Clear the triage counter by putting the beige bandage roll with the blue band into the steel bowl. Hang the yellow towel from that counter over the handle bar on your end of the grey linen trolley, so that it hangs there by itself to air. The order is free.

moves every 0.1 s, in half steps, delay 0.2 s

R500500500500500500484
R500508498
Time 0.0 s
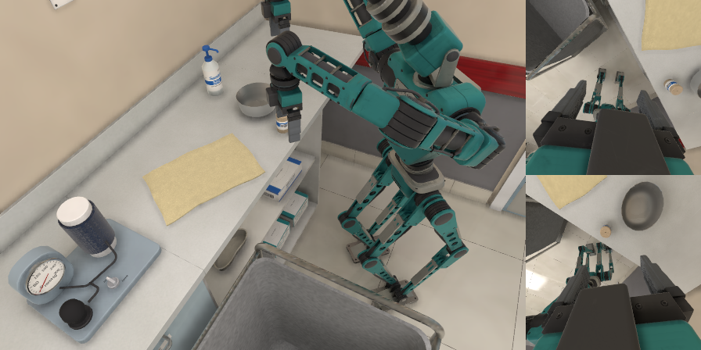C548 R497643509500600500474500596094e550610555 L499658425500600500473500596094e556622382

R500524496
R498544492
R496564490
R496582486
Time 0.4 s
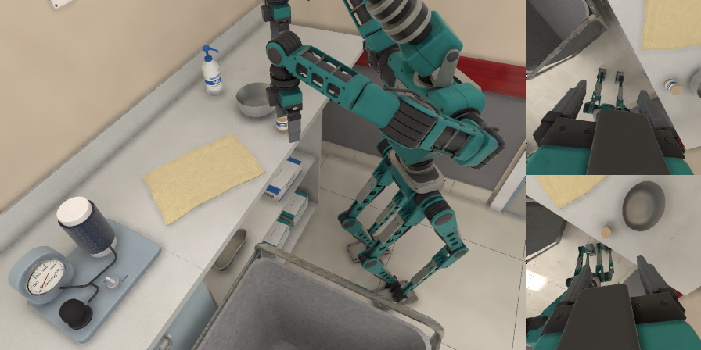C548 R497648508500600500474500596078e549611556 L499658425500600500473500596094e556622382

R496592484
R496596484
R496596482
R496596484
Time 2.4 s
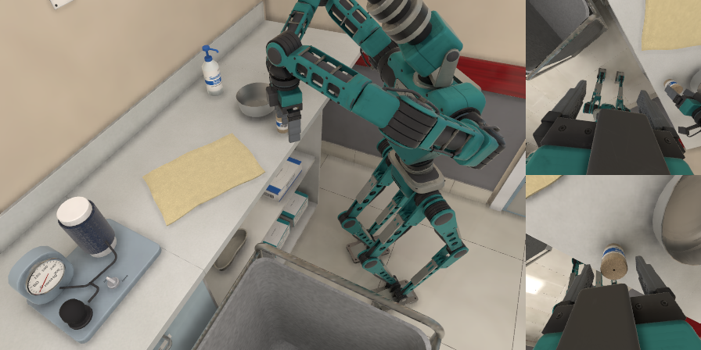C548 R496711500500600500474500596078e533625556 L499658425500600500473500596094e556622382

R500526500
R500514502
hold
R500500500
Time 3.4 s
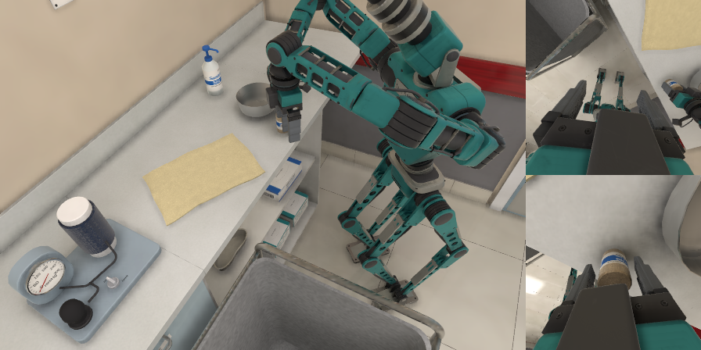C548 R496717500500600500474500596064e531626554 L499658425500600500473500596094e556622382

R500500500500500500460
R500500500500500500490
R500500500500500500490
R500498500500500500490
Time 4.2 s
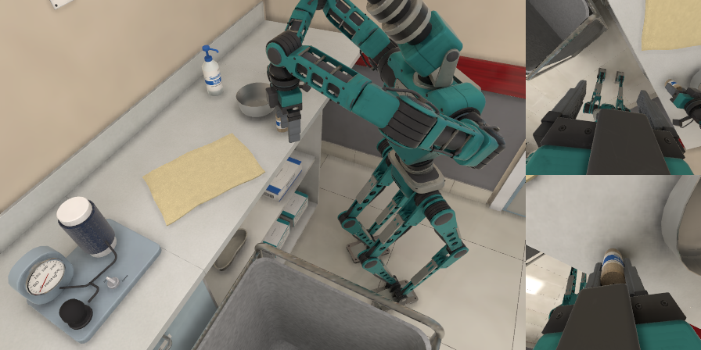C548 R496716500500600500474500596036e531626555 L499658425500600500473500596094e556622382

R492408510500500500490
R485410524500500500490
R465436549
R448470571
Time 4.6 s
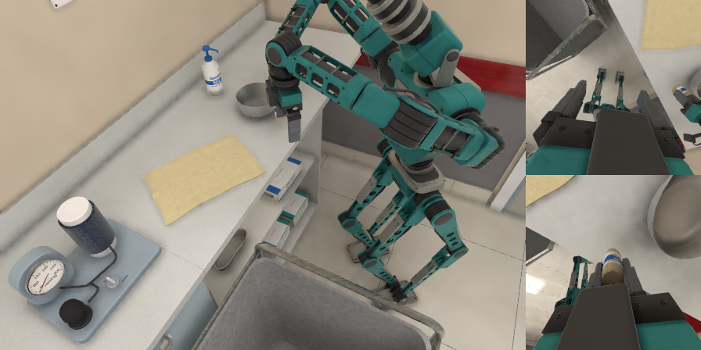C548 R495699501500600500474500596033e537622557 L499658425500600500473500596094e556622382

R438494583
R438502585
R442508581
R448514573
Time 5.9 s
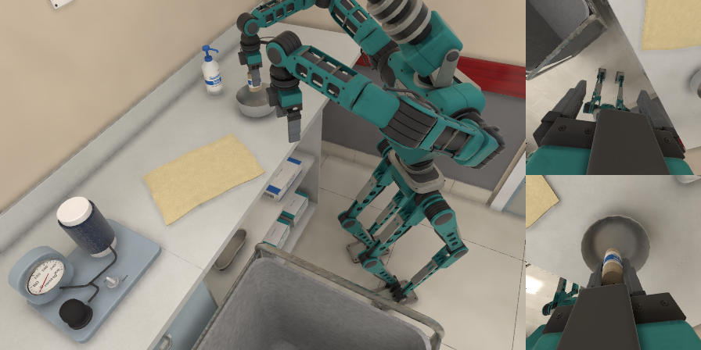C548 R472693533500600500474500596033e538630565 L499658425500600500473500596094e556622382

R494560504
R494576504
R496572502
R498558500
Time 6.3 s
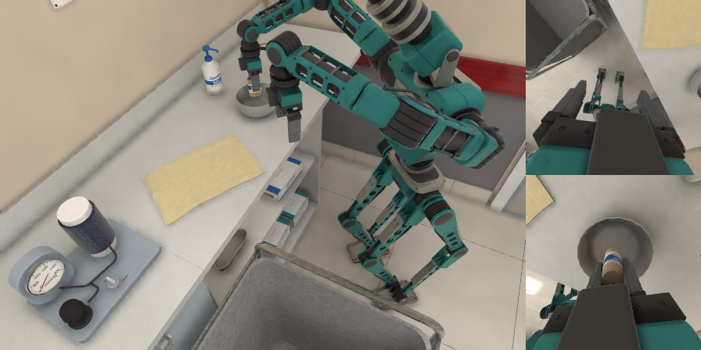C548 R471703534500600500474500596033e535634565 L499658425500600500473500596094e556622382

R500542500
R500530500500500500533
R500514500
hold
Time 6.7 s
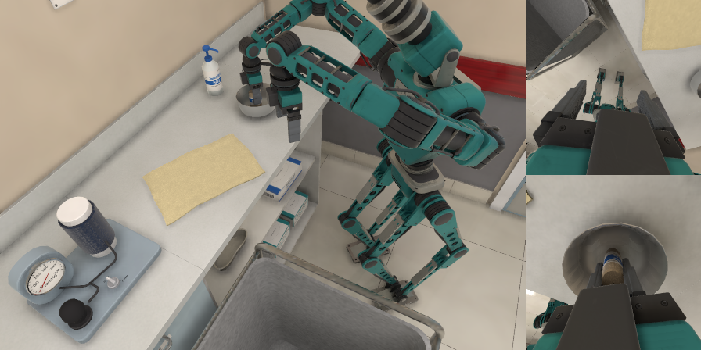C548 R471714534500600500474500596033e533636565 L499658425500600500473500596094e556622382

R500502500
hold
hold
hold
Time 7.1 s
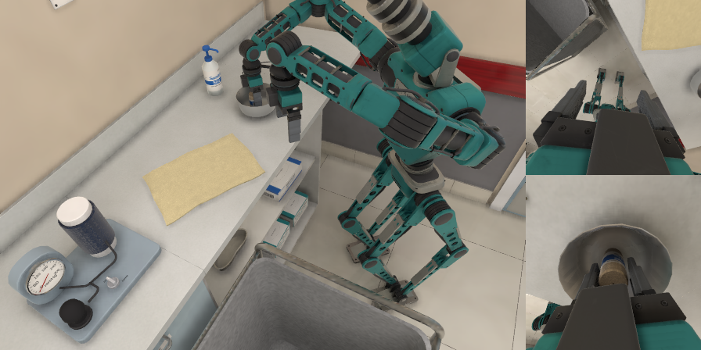C548 R471716534500600500474500596056e533637565 L499658425500600500473500596094e556622382

hold
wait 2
R500486500 L492508506500506502460
R500468500 L482520512500512504500
R500448500 L471534523500518508500
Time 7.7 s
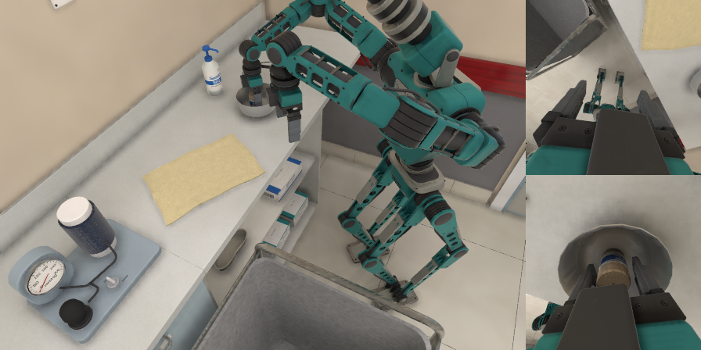C548 R471716534500600500474500596066e533637565 L499658425500600500474500597094e556622382

R500432500 L461544531500524512500
R506418504 L455552537500530514500
R514410508 L451554539502532514500
R526412515 L449556539502534514500
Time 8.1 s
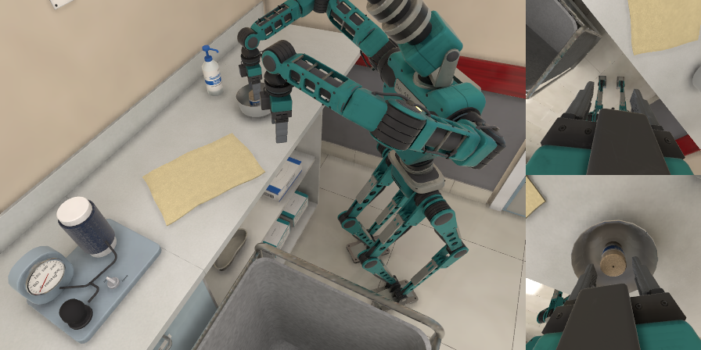C548 R471703534500600500474500596066e535634565 L492666431493600501490499599064e552625384

R536418521 L449556539500534516500
R541428525 L449556541500534516500
R539440523 L449560539502532516500
R528456517 L451572537502528514500
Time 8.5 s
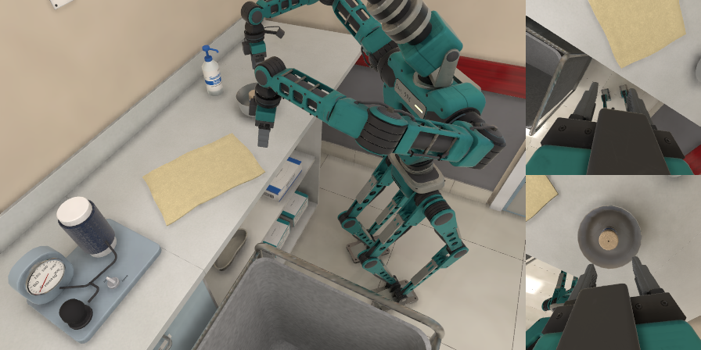C548 R477684538499600500474500596066e543629569 L481679440483598504516498599054e546633389

R518472512 L453582533500524512500
R510486506 L461586525500518508500
L472582517500510504500
L482564508
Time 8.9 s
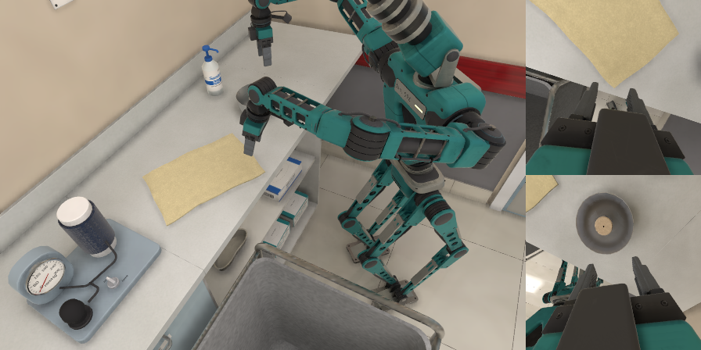C548 R483675541500600500474500596066e549629572 L470695448476597510536500593054e541643395

L490542504e496518508
L496520502e500506502
Le500498502
hold
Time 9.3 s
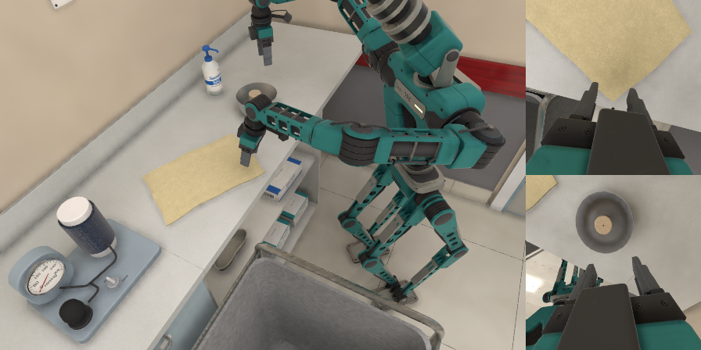C548 R483675541500600500474500596066e549628572 L467708450475596510539500592054e539651399

hold
L494514502
L486530502
L482546504
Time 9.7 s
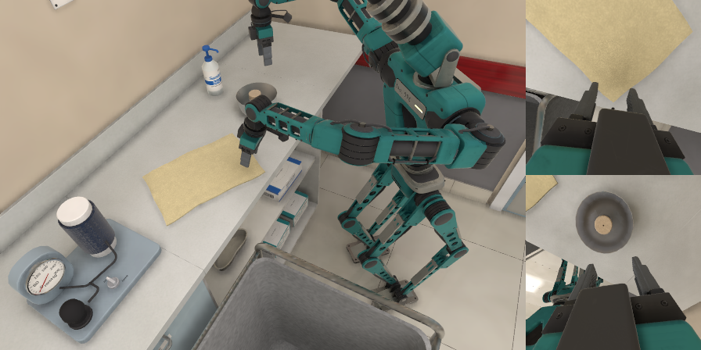C548 R483675541500600500474500597066e549628572 L466709450475596510538500592054e538652400

L480552504
L484546502
L492536502
L496528500500500502500
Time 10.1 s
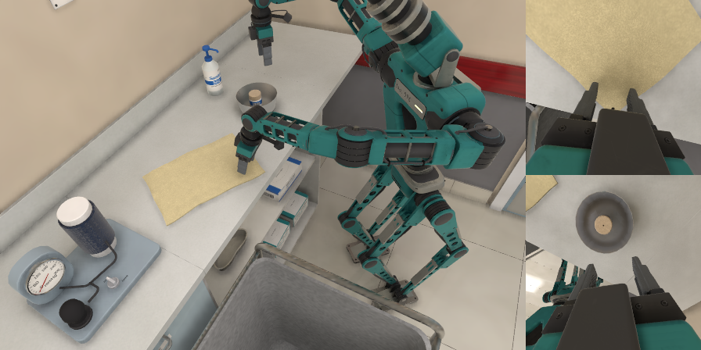C548 R483675541500600500474500597066e549628572 L462718450475596510539500592054e537657403

L498524500
L500516500
hold
hold
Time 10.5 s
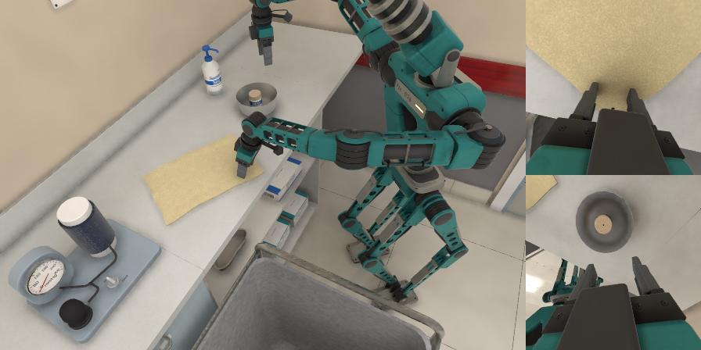C548 R483675541500600500474500597066e549628572 L462722451474596510539500592054e537661405

hold
L502510500500500498490
L502506500500500498490
L502506498500500498490
L504506498500500500490
L504506500500500500490
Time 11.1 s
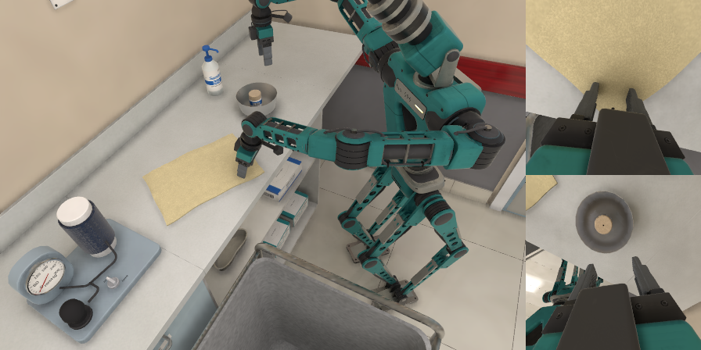C548 R483675541500600500474500597066e549629572 L462722451474596510539500592047e537661405

L504508498500500498490
L504508498500500498490
L504508498500500498490
L502508500500500500490
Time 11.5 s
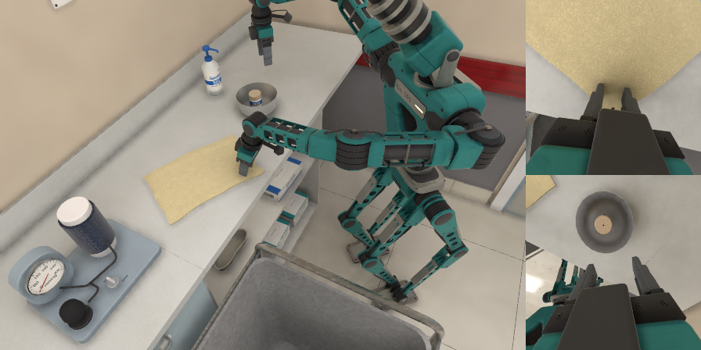C548 R483675541500600500474500597066e549628572 L462722450474596510539500592030e537660404

L504508500500500500490
L504508500500500498492
hold
hold
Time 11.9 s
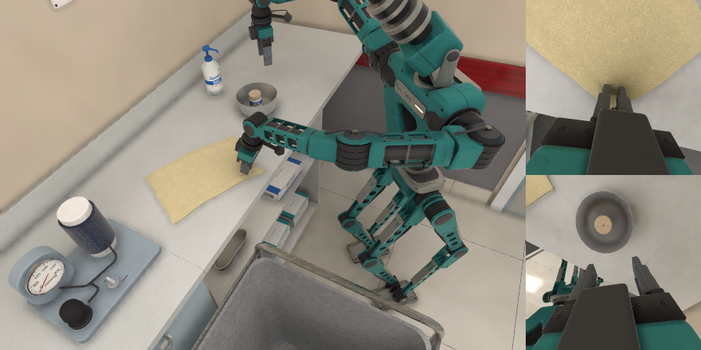C548 R483675541500600500474500597066e549628572 L463722450474596510539501592011e537660403

hold
L502508500500500498495
L504508500
L504506500
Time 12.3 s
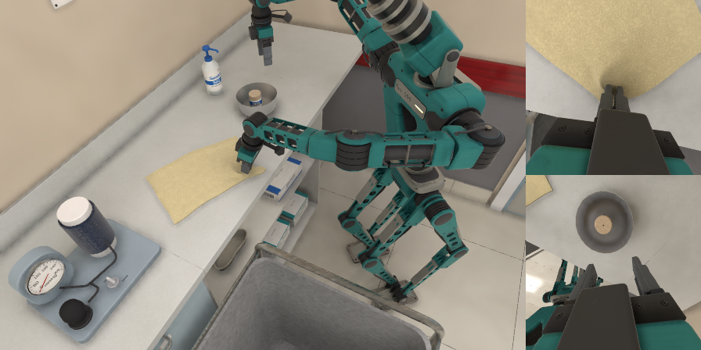C548 R483675541500600500474500597066e549628572 L463722450474596510539500592008e537660403

L504506500
L504506500
hold
L504506500
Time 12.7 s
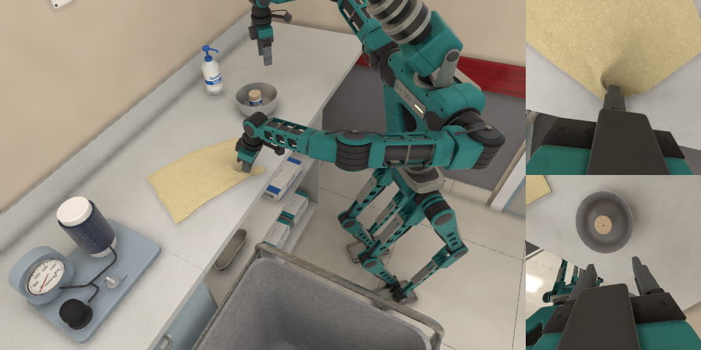C548 R483675541500600500474500597066e549628572 L463722450474596510539500592000e537660403

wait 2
L502496500
L502484500
L502472500
L502464500
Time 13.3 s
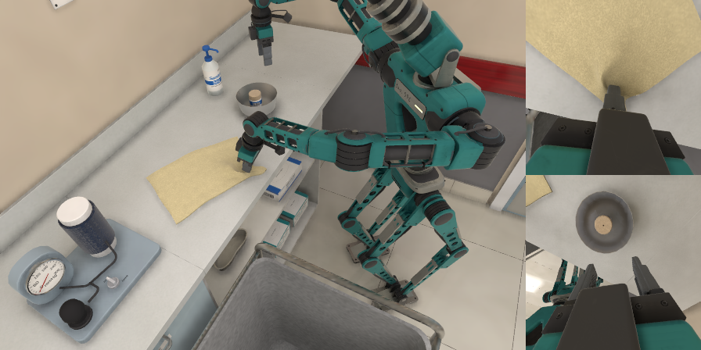C548 R483675541500600500474500597066e549628572 L463721450475596510539500592000e537660403

L500466500
L500476500
L500486500
hold
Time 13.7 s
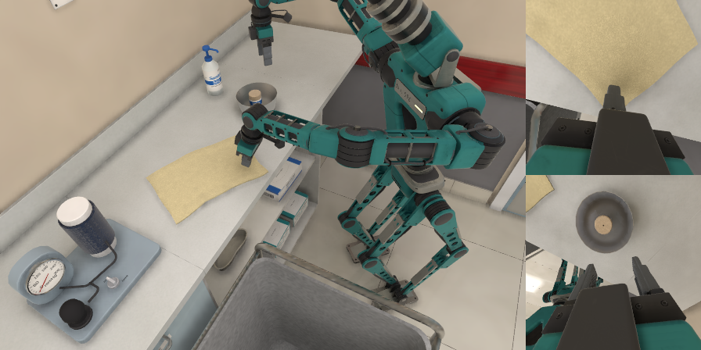C548 R483675541500600500474500597066e549628572 L463714450475596510538500592000e537656402

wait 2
L500502500500500500540
L500502500500500500540
L500500500500500500540
L500500500500500500540
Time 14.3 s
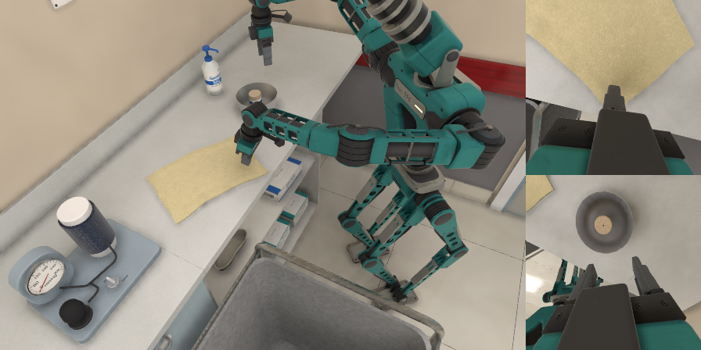C548 R483675541500600500474500596066e549628572 L463713450475596510539500592001e538655402

L500500500500500500540
L500500500500500500540
L500500500500500500540
L500500500500500500534
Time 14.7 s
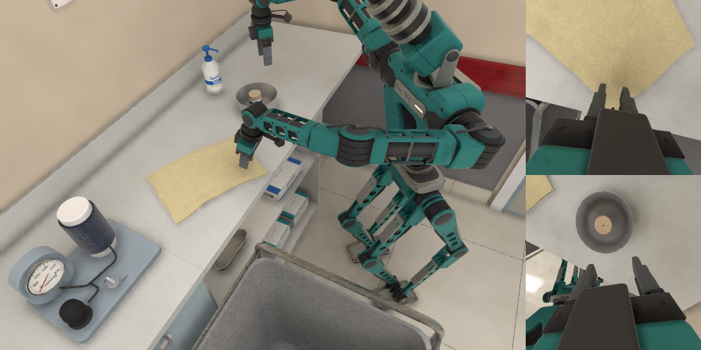C548 R483675541500600500474500597066e549628572 L463713450475596510539500592032e538655402

hold
hold
hold
hold
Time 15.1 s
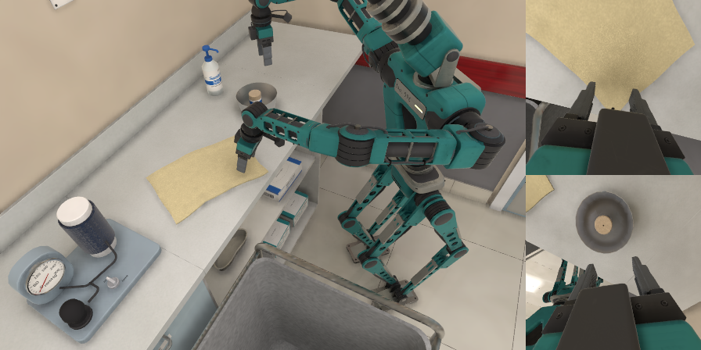C548 R483675541500600500474500597066e549628572 L463713450475596510539500592068e538655402

L496508502500502500500
L490520508500508500500
L488528510500508500500
L490530508500504500500
